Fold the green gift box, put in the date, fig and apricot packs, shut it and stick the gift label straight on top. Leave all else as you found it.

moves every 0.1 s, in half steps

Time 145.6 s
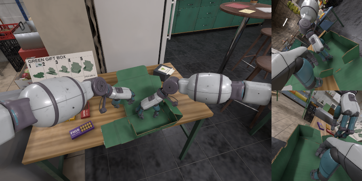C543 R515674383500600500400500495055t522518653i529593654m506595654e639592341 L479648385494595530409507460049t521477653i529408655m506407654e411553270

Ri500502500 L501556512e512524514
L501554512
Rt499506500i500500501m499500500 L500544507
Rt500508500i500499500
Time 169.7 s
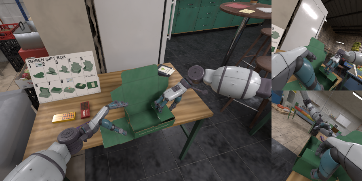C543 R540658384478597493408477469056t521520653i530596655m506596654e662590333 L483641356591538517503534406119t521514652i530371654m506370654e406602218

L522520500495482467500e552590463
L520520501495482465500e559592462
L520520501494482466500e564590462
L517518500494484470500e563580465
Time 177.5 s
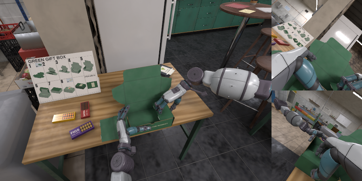C543 R540661384478597493408477469055t521520653i529596655m505595656e661592333 L497660372561512579574528439119t531539640i530371654m508368654e486662201

L504510502498488497500t495503497m491509502
Rm500500499 Lt502502499m491508501
Lt505499501m492504499
Rm501501499 Lt500496503m493498498
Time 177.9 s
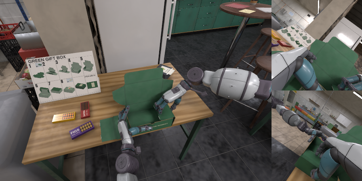C543 R540661384479597493408478469056t521519653i529596655m505595655e661592333 L497660372556512582577529443119t530541638i530371654m504375655e494664200

Lt495494504m495493498
hold
R498500504m500501500
hold
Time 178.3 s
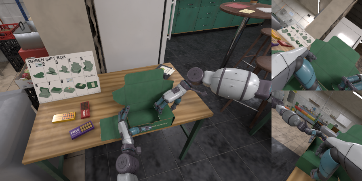C543 R540661384479597493408478469056t521519653i529596655m506596654e661592333 L498660372556512582577528443119t527536642i530371654m503367653e494664200

hold
R500502500 Lt496502498m506506502
Rt500501500 L499508503t494502498m508509503
R498502501501504494500e502486506 Lt492501499m508511504
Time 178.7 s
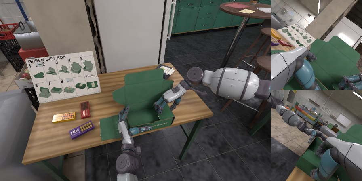C543 R540661384479597493408477469057t521519653i529596655m506597654e661592333 L498661372556512582577527443119t523537641i530371654m509371655e493664200

R496504498503510486500t501502500 Lt496500499m503508502
R493506497505512479500m500499500 Lt496500499m496502500
R491512497506514477500 Lt496501499m490495498
R491520501507512478500t500501500 Lt494500500m492491497
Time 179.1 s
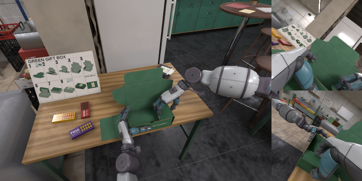C543 R540662384490600497403490476056t522520653i529596655m506597654e660586335 L498661372557512582577527442119t518537640i530371654m509374656e493663200

R494530502505506482500 Lt494500500m489489496
R498528504503502486500 Lt488499498m489492496
Rt500499500m499499501 Lt487501496m490497498
Lt493504496m495506502
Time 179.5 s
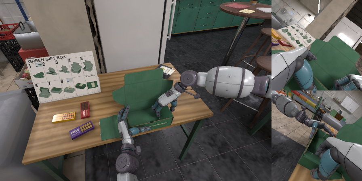C543 R539666384500600500402500479055t522521653i529596655m506596655e657585337 L498660372556512582577528443119t506536639i530371654m501361651e493664200

Lt501503498m500514505
Lt503502499m504514505
Lt500500499m505515504
Rm500499499 Lt498497501m504512503
